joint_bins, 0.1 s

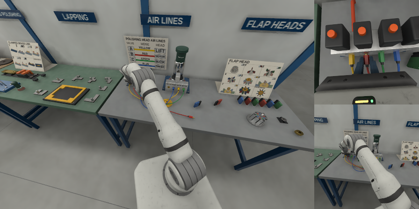R joints -14 58 57 -25 45 55, 840 132 59, 42 -20 -89, -43 -90 0, 16. Torso joints 495. Base. Head -15 48. Camera -2 131 665, 65 -17 -74, -25 -97 0

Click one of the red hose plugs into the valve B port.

128 130 125 129 129 127 1 128 128 128 128 128 128
